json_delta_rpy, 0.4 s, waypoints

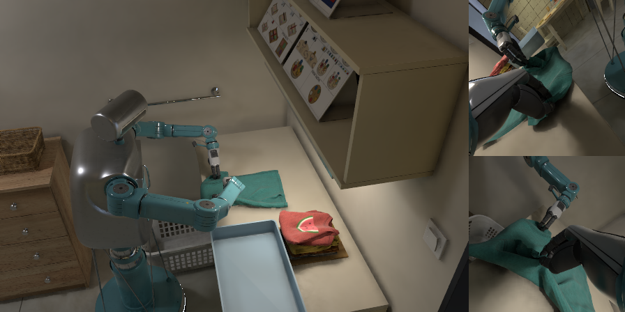R 503 28 59, 1 22 -98, 7 97 22, 0, tips 16 44 121, 21 56 124, 5 54 123. L 475 230 14, 1 -11 -99, -7 99 -11, 1, tips 16 -41 122, 20 -57 124, 4 -57 124. Base. Camera 270 -1426 1378, 15 79 -60, 98 -21 -3

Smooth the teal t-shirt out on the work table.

{"right": {"position": {"x": 4.7, "y": -13.8, "z": -7.9}, "rotation": {"roll": -2.0, "pitch": 0.3, "yaw": 0.0}, "thumb": {"thumb_x": 1.2, "thumb_y": 8.8, "thumb_z": -3.3}, "index": {"index_x": -0.7, "index_y": -9.7, "index_z": -3.9}, "middle": {"middle_x": 0.1, "middle_y": -2.1, "middle_z": -0.9}}, "left": {"position": {"x": 0.1, "y": -0.1, "z": -0.5}, "grip": 0.00, "thumb": {"thumb_x": 1.3, "thumb_y": -9.4, "thumb_z": -3.8}, "index": {"index_x": -0.4, "index_y": 7.9, "index_z": -2.9}, "middle": {"middle_x": 0.2, "middle_y": 3.4, "middle_z": -1.5}}, "base": {"forward": 0.0, "left": -0.1, "turn_left": 0.0}}
